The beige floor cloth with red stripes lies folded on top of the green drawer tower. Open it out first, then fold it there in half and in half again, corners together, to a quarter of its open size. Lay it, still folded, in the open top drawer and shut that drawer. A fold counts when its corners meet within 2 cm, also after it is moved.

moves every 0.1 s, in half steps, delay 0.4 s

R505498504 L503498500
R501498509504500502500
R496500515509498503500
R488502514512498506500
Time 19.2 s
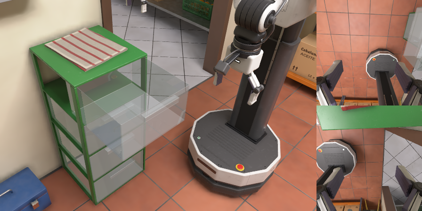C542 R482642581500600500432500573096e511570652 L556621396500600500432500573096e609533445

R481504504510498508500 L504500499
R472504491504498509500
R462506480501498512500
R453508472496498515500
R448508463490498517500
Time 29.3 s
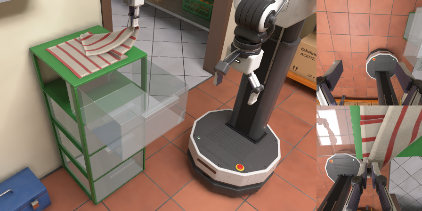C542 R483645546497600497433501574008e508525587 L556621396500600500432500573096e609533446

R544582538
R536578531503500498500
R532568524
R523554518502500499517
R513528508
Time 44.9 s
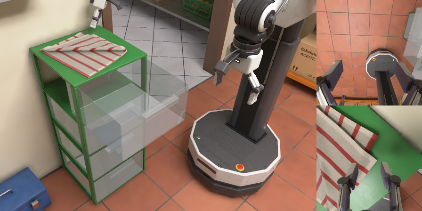C542 R431663581468593480502522598045e497558623 L556621397500600500432500573096e609533445

R488540501495494496500
R487544499
R493538497498498501484
R501520494
R505506489498500501470
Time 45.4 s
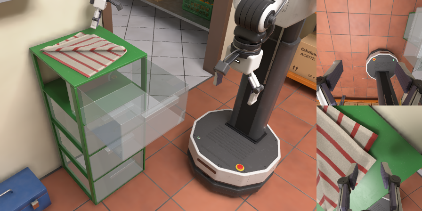C542 R431666581470593478501523597045e495560619 L556621397500600500432500573096e609533446

R507504483
R506500481500500500492
R506496488500500500493
R504490495
R506486501498500501495
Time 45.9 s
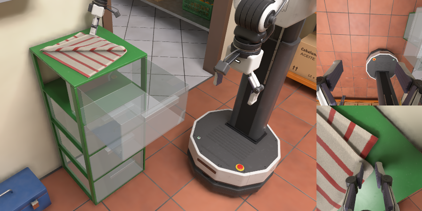C542 R429673580471593477500524597014e492563612 L556621397500600500432500573096e609533446

R507482503
R507464503
R506450501
R507460500
hold
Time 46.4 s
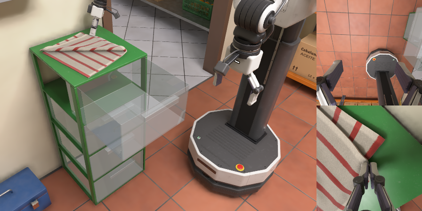C542 R428673577471593477500524597003e492563611 L555621396500600500432500573096e609533446

hold
hold
hold
hold
hold
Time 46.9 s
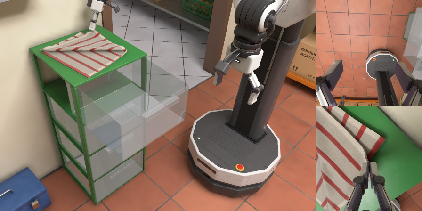C542 R429666578471593476499525597003e495559616 L556621396500600500432500573096e609533446

R506472488502498499500
R506448474503496498500
R509424457505496497500
R512412443507494495500
R513412425508494497500
